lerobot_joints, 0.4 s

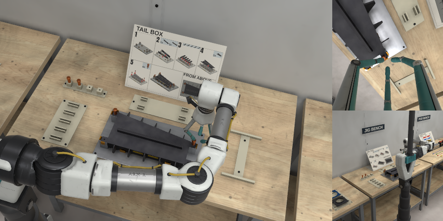R joints 69 81 -72 79 -93 86 -120, 470 -560 124, 0 0 -100, 47 -88 0, 24, tips 0 -18 199, 16 9 199, -16 9 199. Torso joints 477. Base. Camera -379 -578 1446, 57 11 -81, 27 -96 6
{"j1.pos": 69.4, "j2.pos": 80.5, "j3.pos": -72.4, "j4.pos": 79.4, "j5.pos": -93.2, "j6.pos": 86.3, "j7.pos": -119.9, "grip.pos": 14, "thumb_x.pos": 0.0, "thumb_y.pos": -18.3, "thumb_z.pos": 199.4, "index_x.pos": 15.9, "index_y.pos": 9.4, "index_z.pos": 199.4, "middle_x.pos": -16.3, "middle_y.pos": 9.5, "middle_z.pos": 199.5, "t1.pos": 477.2, "forward.pos": 0.0, "left.pos": 0.0, "turn_left.pos": 0.0}

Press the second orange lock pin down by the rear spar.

{"j1.pos": 67.8, "j2.pos": 80.0, "j3.pos": -73.1, "j4.pos": 78.7, "j5.pos": -93.2, "j6.pos": 84.1, "j7.pos": -120.0, "grip.pos": 14, "thumb_x.pos": 0.0, "thumb_y.pos": -18.4, "thumb_z.pos": 199.3, "index_x.pos": 15.7, "index_y.pos": 8.8, "index_z.pos": 199.3, "middle_x.pos": -16.3, "middle_y.pos": 9.6, "middle_z.pos": 199.4, "t1.pos": 477.2, "forward.pos": 0.0, "left.pos": -0.1, "turn_left.pos": 0.0}
